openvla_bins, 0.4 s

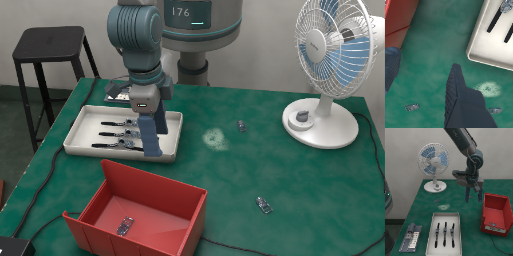R -71 6 805, 11 72 69, 14 -69 71, 58. Camera 1451, 0 -74 -67

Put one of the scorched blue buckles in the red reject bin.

175 108 186 131 109 119 163
